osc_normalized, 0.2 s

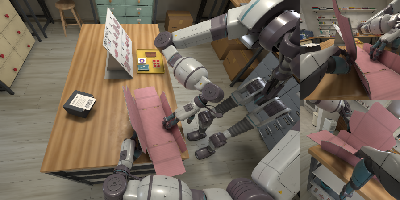R 479 19 836, 9 0 -100, 100 -2 9, 119, tips 21 -14 152, 30 129 154, 6 132 154. L 710 84 838, -55 -25 -80, -3 96 -28, 0, tips 44 -96 117, 39 -136 150, 8 -50 80. Base. Camera 774 295 1574, -21 -52 -83, -96 29 6

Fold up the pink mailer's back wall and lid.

[0.000, 0.000, 0.000, 0.000, 0.000, 0.000, -0.83, 0.000, 0.000, 0.000, 0.000, 0.000, 0.000, 0.001, -0.008, 0.001, -0.078, -0.002, 0.027, -0.001, -0.026, 0.015, 1.00, 0.000, 0.000, 0.000, 0.000, 0.000, 0.000, 0.000, 0.000, 0.000, 0.000, 0.000, 0.000]
